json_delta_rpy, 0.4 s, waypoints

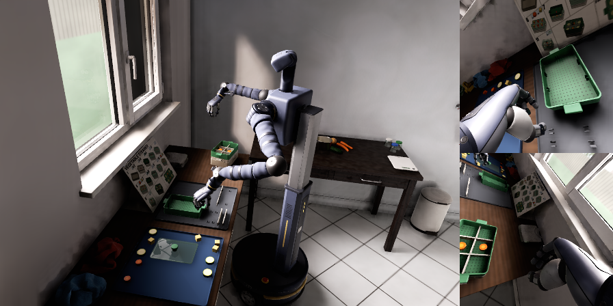R 680 -166 289, 0 0 -100, 22 98 0, 14, tips 15 32 125, 21 61 125, 4 61 126, -12 62 122, -28 63 109. L 176 520 94, -7 -8 -99, -66 -74 11, 19, tips 15 -23 124, 15 -71 125, 6 -43 74, -10 -40 66, -21 -39 59. Base. Camera -734 1555 1119, 53 -72 -45, -79 -61 5

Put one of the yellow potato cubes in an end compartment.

{"right": {"position": {"x": 0.4, "y": 0.1, "z": -0.2}, "thumb": {"thumb_x": -0.1, "thumb_y": 0.4, "thumb_z": -0.5}, "index": {"index_x": 0.0, "index_y": 0.1, "index_z": 0.0}, "middle": {"middle_x": 0.0, "middle_y": 0.2, "middle_z": 0.0}, "ring": {"ring_x": 0.0, "ring_y": -0.1, "ring_z": 0.0}, "little": {"little_x": 0.1, "little_y": 0.0, "little_z": 0.0}}, "left": {"position": {"x": -85.8, "y": 123.9, "z": -25.7}, "rotation": {"roll": -1.2, "pitch": 1.4, "yaw": 15.3}, "thumb": {"thumb_x": 0.2, "thumb_y": 0.2, "thumb_z": 0.1}, "index": {"index_x": -0.1, "index_y": 0.3, "index_z": -0.1}, "middle": {"middle_x": 0.0, "middle_y": -0.1, "middle_z": 0.2}, "ring": {"ring_x": 0.0, "ring_y": -0.1, "ring_z": 0.0}, "little": {"little_x": 0.2, "little_y": 0.1, "little_z": 0.0}}, "base": {"forward": 0.0, "left": 0.1, "turn_left": 0.0}}
